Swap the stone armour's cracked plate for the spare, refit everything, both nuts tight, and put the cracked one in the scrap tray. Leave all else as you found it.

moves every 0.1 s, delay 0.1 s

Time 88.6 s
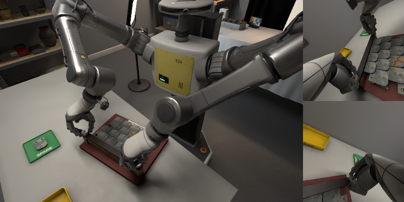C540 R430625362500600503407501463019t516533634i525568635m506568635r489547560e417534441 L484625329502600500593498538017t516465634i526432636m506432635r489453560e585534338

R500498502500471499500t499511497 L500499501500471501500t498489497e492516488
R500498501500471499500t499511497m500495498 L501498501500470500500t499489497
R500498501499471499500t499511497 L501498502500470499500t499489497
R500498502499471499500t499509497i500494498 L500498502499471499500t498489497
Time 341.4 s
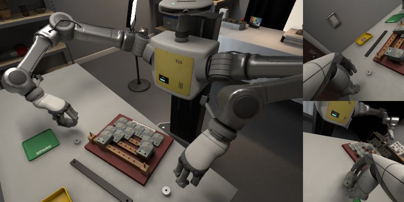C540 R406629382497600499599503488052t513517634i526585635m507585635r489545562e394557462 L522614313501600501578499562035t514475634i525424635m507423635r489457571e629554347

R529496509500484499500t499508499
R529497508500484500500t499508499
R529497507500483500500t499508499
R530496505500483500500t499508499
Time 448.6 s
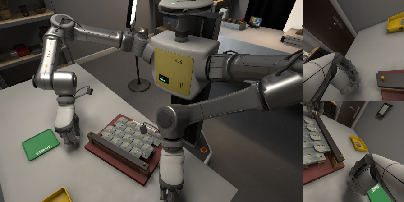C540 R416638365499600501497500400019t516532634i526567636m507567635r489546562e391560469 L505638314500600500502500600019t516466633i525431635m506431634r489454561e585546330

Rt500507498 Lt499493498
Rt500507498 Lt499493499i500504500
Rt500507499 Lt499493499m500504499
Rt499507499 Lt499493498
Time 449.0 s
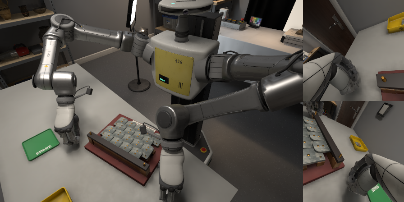C540 R416639365499600501497501400018t516532634i526567636m506567635r489546562e391560469 L505638314500600500502500600018t516466634i526431635m506431634r489454561e585546330

Rt499507499 Lt499492498i499505499m500504499
Rt499507498 Lt499492498m500504499
R501495501t499507498 L501495501t499492498
R501486502t499507498 L501486501t499492498
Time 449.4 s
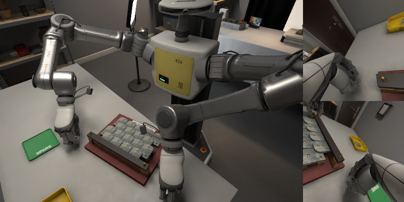C540 R416639365499600501497501400019t516532634i526567636m506567635r489546562e391560469 L505638314501600501502499600018t516466634i526431635m506432635r489454561e585546330

R500478502t499507498e502492504 L501478501t499492498
R500475502t499507498e502491504 L501476502t499492498
R500475501t499507498e502492503 L500476502t499492498
R502475500t499507498e502493502 L499477501t499492498
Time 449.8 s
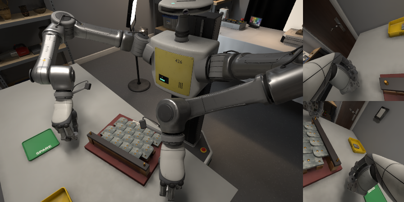C540 R416630366499600500497500400019t516532634i526567636m506567635r489546562e392556471 L506630314500600500502499600018t516466634i526431635m506432635r489454561e588541333

R507476500t499507498e504492500 L497477503t499492498
R515477499t499507498e505490496 L493477507t499492498
R524481498t499507498e507488491 L488480512t499492498
R533488496t499507498e509486485 L481485518t498492498
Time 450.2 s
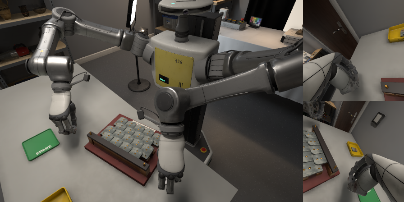C540 R420621365499600500497500400018t516532634i526567636m506567635r489546562e394551471 L503621315500600500502500600018t516466634i526431635m506432635r489454561e587537336

R535497496t499507499e509489481 L476492522t498492498
R532504496t499507499e508492481 L473497525t498492498
R522508497t499508498i499496499m500496498e505496485 L475502524t498492498
R511505499t499507498m500497498 L479507521t498492498
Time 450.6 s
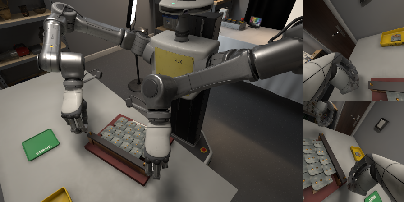C540 R433621363499600501497501400019t515532634i526567636m506567635r489546562e397547464 L493618324501600500502500600018t516466634i526431635m506432635r489454561e574532337

Rt499507498 L486509515t498492498
Rt499507498m500497499 L494506507t498492498
Rt499507498 L499501502t498492498
Rt499507498 Lt498492498
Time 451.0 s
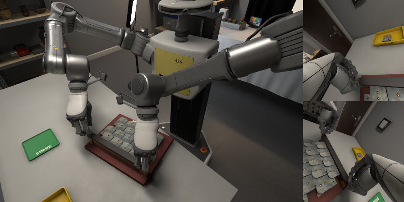C540 R434621363499600501497501400018t516532634i526567636m507567635r489546562e397547464 L488621329501600500502500600018t516466634i526432635m506432635r489454561e568533337

Rt499507498 Lt498492498
Rt499507498 Lt498492498
Rt499507498 Lt498492498
Rt498507498 Lt498492498
R501499501t498507498 Lt498492497
Rt498507499 Lt498492497
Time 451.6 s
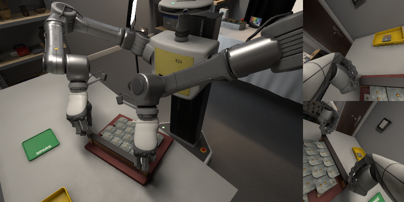C540 R434621363499600501497501400018t516532634i526567636m507567635r489546562e397547464 L488621329500600500502500600018t516466634i526432635m506432635r489454561e568533337

Rt498507499 Lt498492498
Rt498507498 Lt498492498i499505498
Rt498507498i499497499 L501499501501500501500t498492498
R502500500t498507498 L501500502t498492498
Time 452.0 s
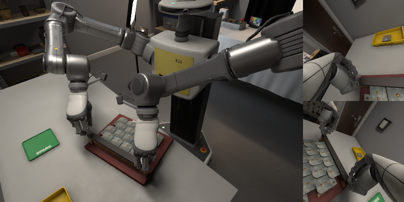C540 R435621363499600501497501400018t516532634i526567636m507566635r489546562e397547464 L488621329500600501502499600018t516466634i526432635m506432635r489454561e569533337

R503500499t498507498 Lt498492498
R503500499t498507498 L501500501500500501500t498492498
Rt498507498 L501499501t498491498i499504499
R502499500t498507498 L501499502t498491498
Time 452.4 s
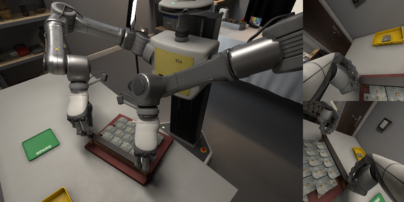C540 R435622362499600501497501400019t516532634i526567636m507566635r489546562e398547463 L488622329499600502502499600018t516466634i526432635m506433635r489454561e569533337

R502499500t498507498 L500499502t498491498
Rt498507498 Lt497492497
Rt498507498 Lt497492497
Rt498507498 Lt497492497
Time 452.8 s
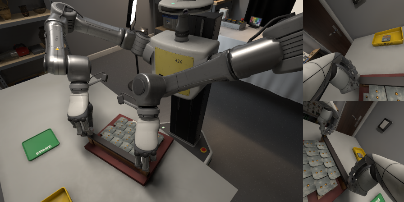C540 R436622362499600501497501400018t516532634i526567636m507566635r489546562e398547462 L488622329499600501502499600018t516466634i526432635m506433635r489454561e569533337

Rt498506498 Lt497492498
Rt497506498 Lt497492498
Rt497507498 Lt497492498
R501499501t497507499 Lt497492498
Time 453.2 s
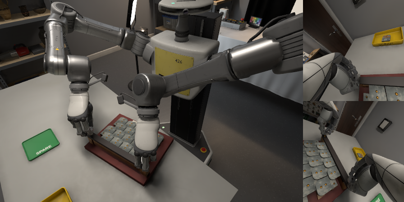C540 R436622362499600501497501400019t516532634i526567636m507566635r489546562e398547462 L488622329499600501502499600018t516466634i526432635m506433635r489454561e569533337

Rt497507499 Lt497492498
Rt497507498 Lt497492498
Rt497507498 Lt497492498
Rt497507498 Lt497492498
